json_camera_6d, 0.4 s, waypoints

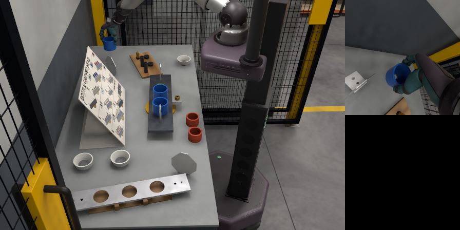R -348 -409 1883, 0 77 63, -86 -32 39, 63, tips 16 6 125, 24 84 125, 7 83 126, -10 42 56, -22 42 51. Base. Camera 1033, 0 -77 -63
{"arm": {"position": [-0.348, -0.409, 1.883], "rotation": [-0.503, 0.547, -0.669, -0.864, -0.322, 0.386], "gripper": 0.063, "thumb": [0.016, 0.006, 0.125], "index": [0.024, 0.084, 0.125], "middle": [0.007, 0.083, 0.126], "ring": [-0.010, 0.042, 0.056], "little": [-0.022, 0.042, 0.051]}, "base": [0.000, 0.000, 0.000]}

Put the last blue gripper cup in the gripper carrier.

{"arm": {"position": [-0.241, -0.404, 1.759], "rotation": [-0.365, 0.586, -0.724, -0.931, -0.230, 0.283], "gripper": 0.048, "thumb": [0.016, 0.024, 0.124], "index": [0.023, 0.076, 0.125], "middle": [0.007, 0.074, 0.124], "ring": [-0.010, 0.042, 0.056], "little": [-0.021, 0.042, 0.051]}, "base": [0.000, 0.000, 0.000]}
